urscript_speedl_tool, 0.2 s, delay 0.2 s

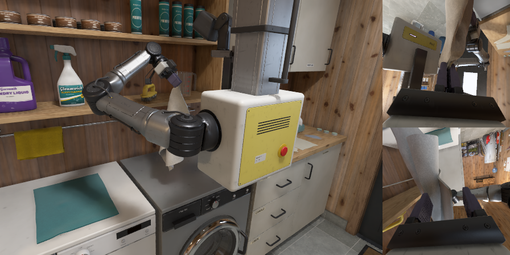R 55 357 1020, -85 28 -44, 46 0 -89, 64. L -59 125 1013, 66 71 -25, 35 0 94, 4. Base. Camera 653, 1 31 95, 100 -4 0

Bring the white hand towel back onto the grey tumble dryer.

speedl(in_tool([-0.003, 0.003, 0.081, 0.04, 0.00, 0.02]), a=5) # right
rq_move(89) # right
speedl(in_tool([0.000, 0.000, 0.000, 0.00, 0.00, 0.00]), a=5) # left
rq_move(254) # left
set_base([0.000, 0.000, 0.00])
